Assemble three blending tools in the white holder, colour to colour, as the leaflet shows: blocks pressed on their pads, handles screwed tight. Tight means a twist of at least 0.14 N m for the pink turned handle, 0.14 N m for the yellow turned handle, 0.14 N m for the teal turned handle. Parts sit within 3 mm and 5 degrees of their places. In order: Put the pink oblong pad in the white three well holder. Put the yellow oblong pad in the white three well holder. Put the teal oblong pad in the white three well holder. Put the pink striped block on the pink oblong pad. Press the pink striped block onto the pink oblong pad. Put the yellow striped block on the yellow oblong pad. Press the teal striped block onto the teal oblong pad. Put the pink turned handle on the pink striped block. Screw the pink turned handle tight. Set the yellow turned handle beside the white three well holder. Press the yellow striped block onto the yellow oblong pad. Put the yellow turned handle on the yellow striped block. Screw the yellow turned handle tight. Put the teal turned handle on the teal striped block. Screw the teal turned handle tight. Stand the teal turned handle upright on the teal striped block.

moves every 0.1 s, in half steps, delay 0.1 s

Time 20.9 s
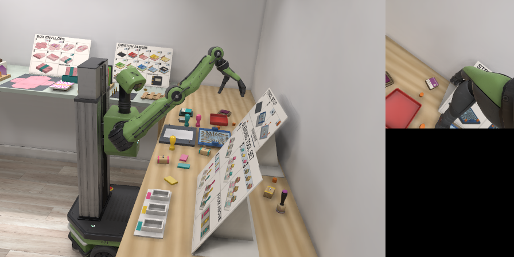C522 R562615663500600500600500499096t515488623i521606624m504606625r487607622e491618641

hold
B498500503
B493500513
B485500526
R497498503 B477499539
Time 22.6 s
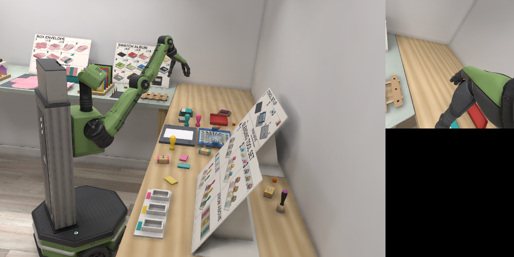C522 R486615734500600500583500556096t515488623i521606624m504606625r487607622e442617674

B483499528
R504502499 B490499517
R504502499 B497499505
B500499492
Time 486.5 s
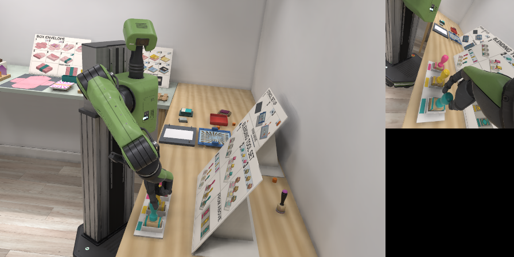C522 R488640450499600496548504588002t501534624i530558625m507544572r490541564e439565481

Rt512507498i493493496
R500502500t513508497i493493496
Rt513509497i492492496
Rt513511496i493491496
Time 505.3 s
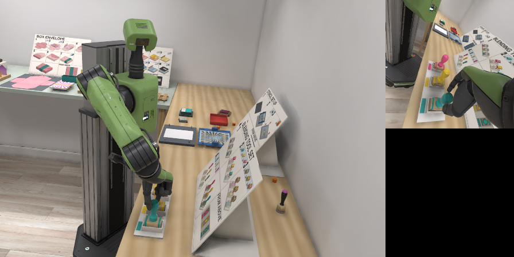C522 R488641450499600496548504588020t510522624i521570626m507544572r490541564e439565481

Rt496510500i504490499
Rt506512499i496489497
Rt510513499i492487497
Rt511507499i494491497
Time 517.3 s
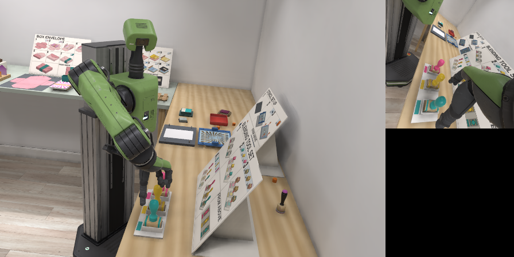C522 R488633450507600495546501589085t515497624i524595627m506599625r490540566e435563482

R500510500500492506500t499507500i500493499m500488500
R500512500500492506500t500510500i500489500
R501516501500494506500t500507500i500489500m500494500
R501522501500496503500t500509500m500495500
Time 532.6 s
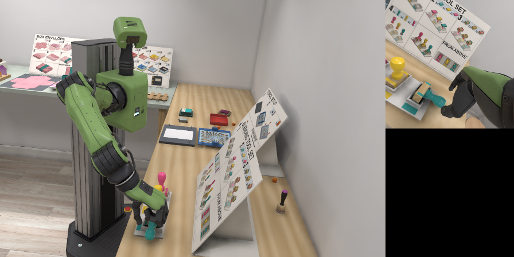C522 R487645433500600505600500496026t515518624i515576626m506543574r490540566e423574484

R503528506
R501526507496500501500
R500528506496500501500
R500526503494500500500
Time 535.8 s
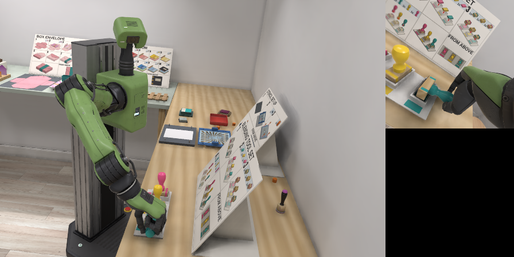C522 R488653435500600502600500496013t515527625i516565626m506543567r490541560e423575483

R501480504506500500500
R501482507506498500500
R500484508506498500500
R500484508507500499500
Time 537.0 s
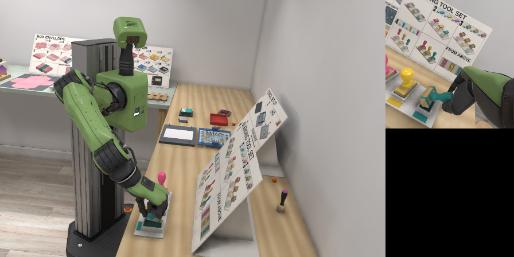C522 R488644440501599515600500496013t516527624i515565626m506544566r490542559e421572484

R501490513506498500500
R501490513506498500500
R500488514506500500500
R500490514507500499500
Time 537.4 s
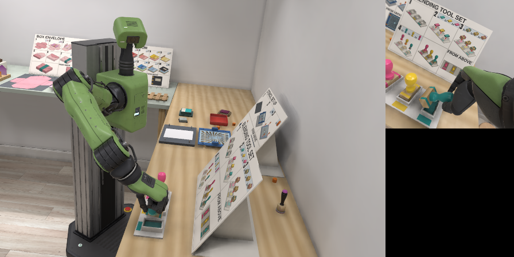C522 R488642443501598519600500497013t516527624i515565626m506544566r490542559e421571485

R500492514507500499500
R500492514506500500500
R500492514506500500500
R500494514506500500500t499507499
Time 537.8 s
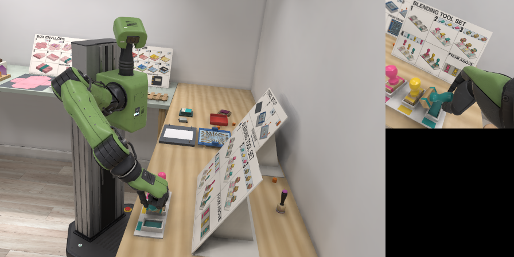C522 R488640446501597523600499497013t516527624i515565626m506544566r490542559e420570485

R500494514506500500500
R500494514506500500500
R497494514506498500500
hold
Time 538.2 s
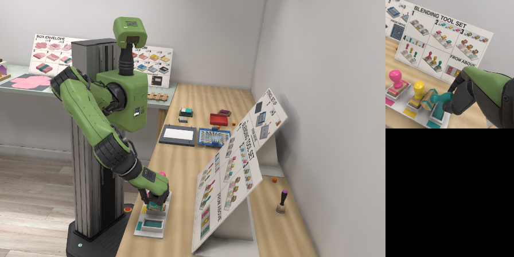C522 R488639449501596527600499497013t514526625i515565625m506544566r490542559e419570485

R500498503503500500500
hold
R500500500500500500500
R500500500
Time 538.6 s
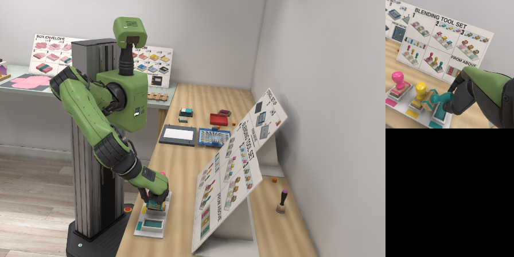C522 R488638450501596529600500497013t514526625i515565625m506544566r490542559e419570485

hold
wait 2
Rt502506499i501495499m500500501r500499500
Rt502505499m500500502r500499501
Rt501505499i500496499
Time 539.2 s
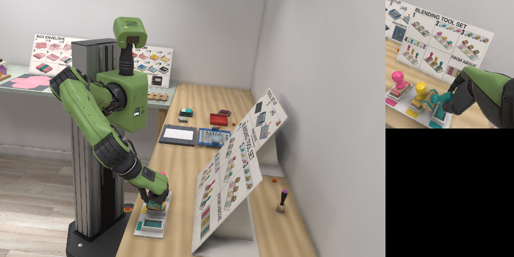C522 R488639450501596529600500498014t515526625i515565626m506544567r490542559e419570485

Ri500496499m500499502r500500502
Rt500504499m500499502r500500502
Rm500500502
Rm500500502
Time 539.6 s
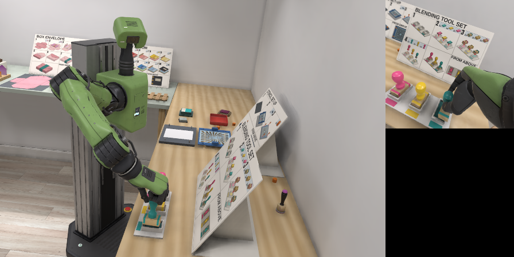C522 R488639450501596529600500498013t515526625i515566626m506543569r490541561e419570485

Ri501496499r500499501
hold
hold
hold
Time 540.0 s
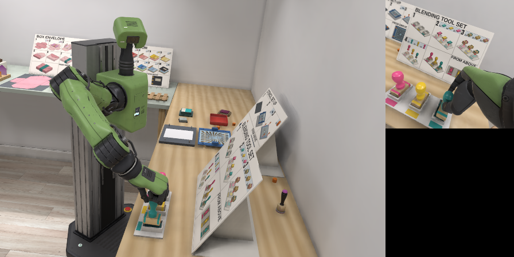C522 R488639450501596529600500498013t515526625i515566626m506543570r490540562e419570485

Rm500500501r500500501
hold
hold
hold
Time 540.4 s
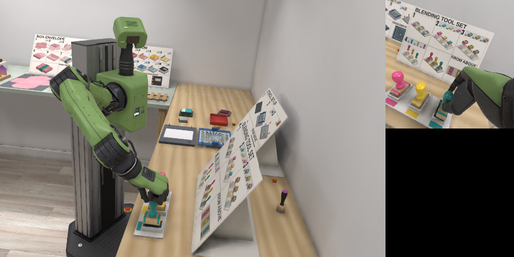C522 R488639450501596529600500498013t515526625i515566626m507543571r490540563e419570485

hold
hold
hold
hold
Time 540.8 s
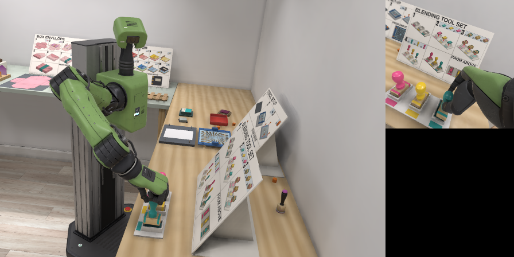C522 R488639450501596529600500497013t515526625i515566626m507543571r490540563e419570485

Rt500506499i500495499
Rt500508498i500492498m500501498r500501498
Rt501509498i501492498m500500497r500500497
Ri501491498m500500497r500500497
Rm500500497r500500497
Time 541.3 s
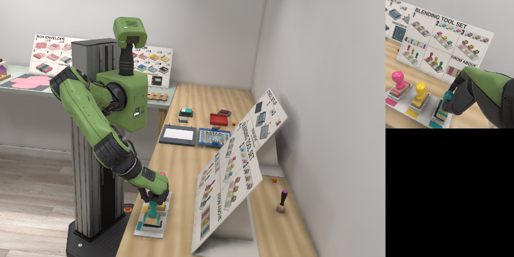C522 R488639450501596529600500497013t515527624i515566625m507544569r490541562e419570485

Rt500508498
Rm500501498r500501498
hold
hold
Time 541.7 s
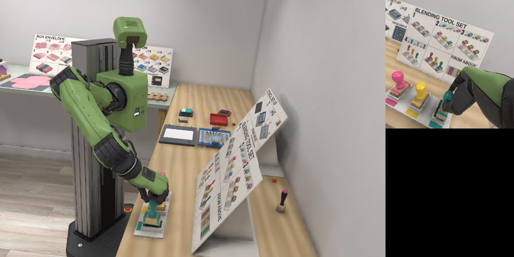C522 R488639450501596529600500497013t515527624i515565625m507544566r490541559e419570485

R500500506500498497500
R498502510499496496500
R498502510499496496500
R498502507500496497500
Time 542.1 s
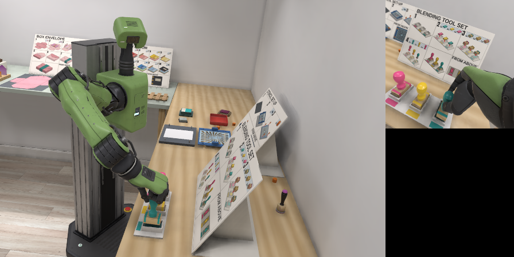C522 R488639451502596528600498499013t515527624i515565625m507544566r490542558e417570485

R500500506500498497500
hold
hold
hold
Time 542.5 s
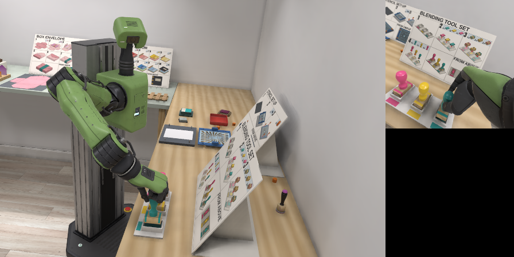C522 R488639452504596528600496501013t515527624i515565625m507544566r490542558e416570485

hold
R503502497499502501500
R504502493497504503500
R506502494
hold
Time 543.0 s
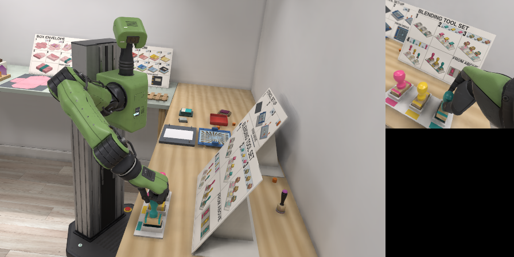C522 R488639451503596527600497499013t515527624i515565625m507544566r490542558e417570485

hold
hold
hold
hold
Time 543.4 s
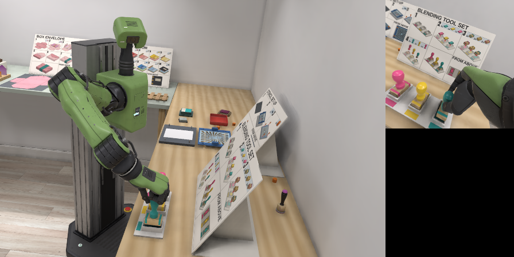C522 R488640451503596527600497499013t515527624i515565625m507544566r490542558e417570485

R496498504501498499500
R493498507503496497500
R493498507
hold
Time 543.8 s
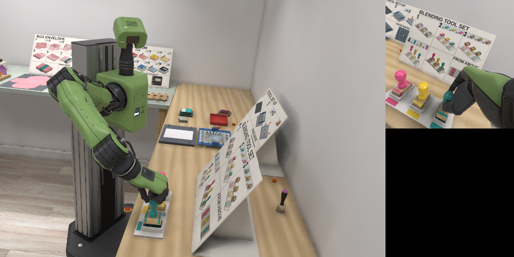C522 R487639451504596528600496500013t515527624i515565625m507544566r490542558e416570485

hold
R501500501
hold
R504500499499502501500
R506500497497504500500
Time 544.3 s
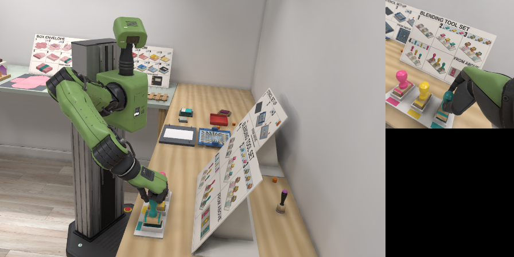C522 R488640452504596528600496500013t515527624i515565625m507544566r490542558e416570485

R506502497
R501504499
R500506500
R500508500
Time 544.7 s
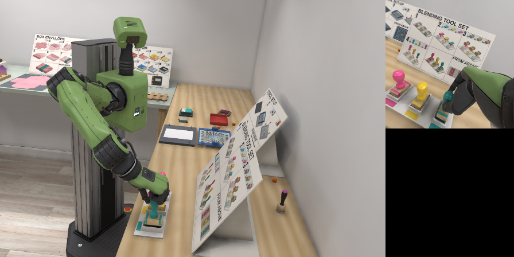C522 R488640451504596527600496499013t515527624i515565625m507544566r490542558e416570485

R500508500
R499508501500500500500
R500508500
R500506500
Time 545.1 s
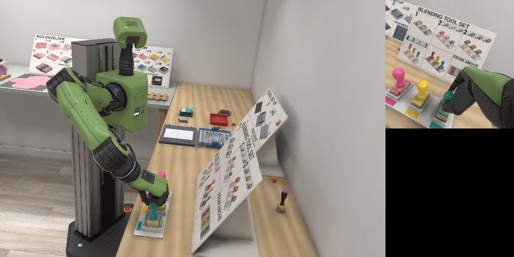C522 R488642451504596527600496499013t515527624i515565626m507544566r490542558e416571485

hold
R501502501
hold
hold
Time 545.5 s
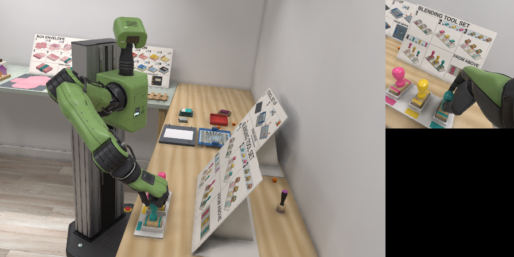C522 R488643451504596527600496499013t515527624i515565626m507544566r490542558e416571485

R500500500500500500500
hold
Rt501509498i502491498m500500499r500501499
R500502497497498500500t501510498i502490498m500500498
R500502494494496500500r500501498
R502502493494496500500
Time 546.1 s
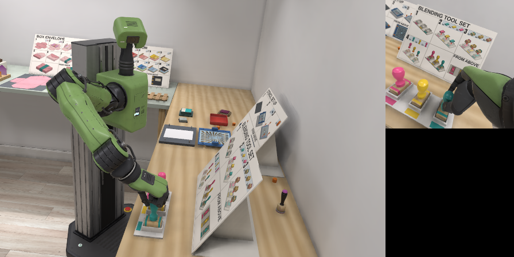C522 R488643451504596526600496499013t515527624i515565626m507544565r490542557e416571485

R502504493t500511498i501488497m500501499
R500506494497500500500t500513497i501487496e501504499
R500506497t500515496i502485495e500496497
R500504500t500513496i502487496
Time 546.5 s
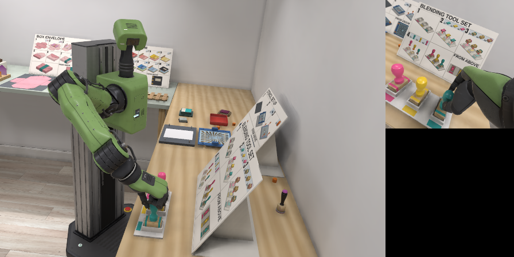C522 R488643450504597524600496501012t515527624i515565626m507545563r490543556e417573485

R500506503t500510498i501491498
hold
Rt501512497i502488497
Rt501514496i502486496
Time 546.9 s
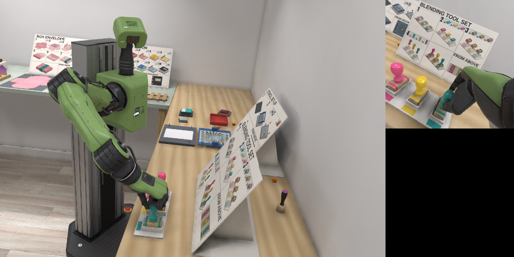C522 R488644450504597523600496501013t515528624i515565626m507545563r490543556e417571484

Rt501516496i502484495
Rt501517495i503482494
Rt502519494i504480493
Rt501515496i502484495
Rt500505499i500495499
R500500500t500499500i499501500
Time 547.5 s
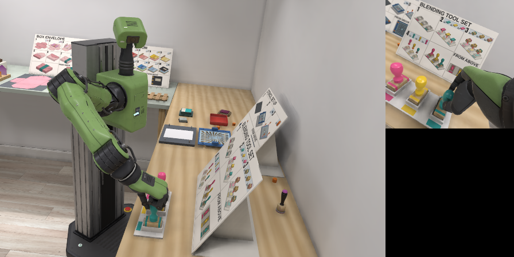C522 R488644449504597523600496501012t515528624i515565625m507545563r490543556e417571484

Rt500498500i500502500
R500498500t500497500i500503500
R501490501t500496500i500504500
R501476501503500500500t500491500i500510500m500498503r500498504
R501456501503498500500t500493500i500508500m500498507r500497506
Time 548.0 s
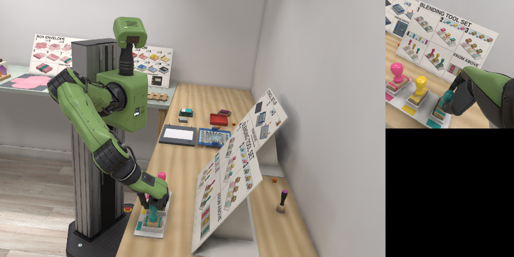C522 R488643449504597523600496501017t515525624i515568626m507545563r490543556e417571485

R499442501503496500500m500499508r500498508
R496436504499486501500m499500506
R493438510493474501500m499500505r500500504
R491444514490468501500
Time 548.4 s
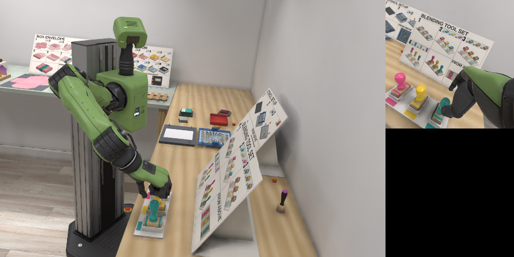C522 R488632450503597525600496505027t515518624i515576626m507544571r490540564e418568486

R490450513492470500500m500500502
R493462510493478501500r500500501
R494476508496484501500
R498490507
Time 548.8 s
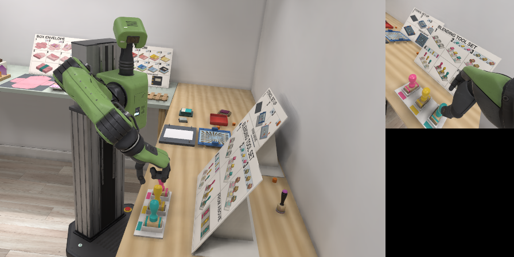C522 R486621452497598518596498527027t515517624i515577626m506543574r490540566e421563489

hold
hold
hold
R500500500
B501500501
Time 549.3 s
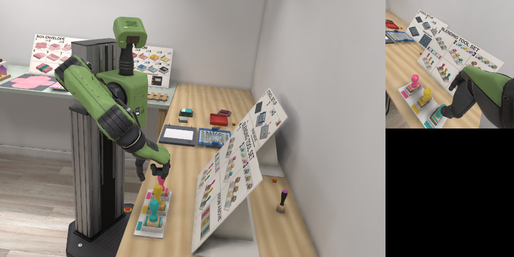C522 R486621452497598517596498529027t515517624i515577626m506543574r490540566e421563489

B507500510
B516500523
B522501529
R508504500 B518500521
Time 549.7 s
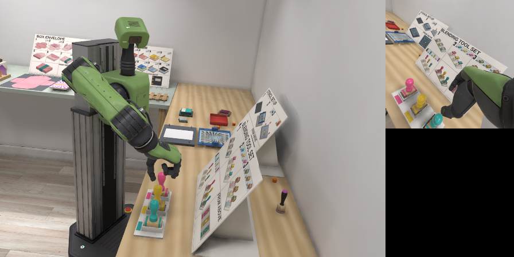C522 R500621454496598517594498535027t515517624i515577626m506543574r490540566e433563486

R500500500 B510500503
B507500483
B512499467
R501502499 B518499457
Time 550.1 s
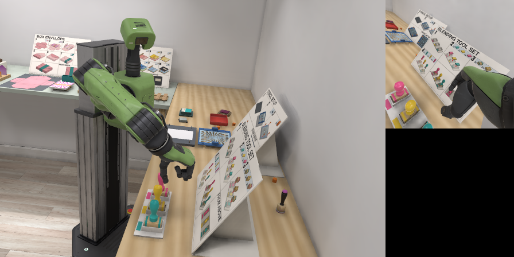C522 R499620450497598517595498532027t515517624i515577626m506543574r490540566e434563484

B518499458
B512499471
hold
hold
